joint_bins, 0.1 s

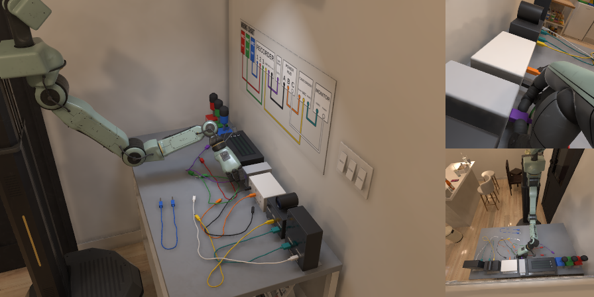R joints 4 35 72 -37 -85 89, 773 -177 828, 35 -3 -94, -3 -100 3, 4, tips 21 39 128, 24 71 131, 8 54 76, -14 52 67. Torso joints 566. Base. Camera 241 -1566 1894, 26 81 -52, 95 -32 -1

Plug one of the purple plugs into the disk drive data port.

128 127 130 128 127 127 0 128 128 128 128 128 128 128 128 128 128 128 128 128 128 128 128
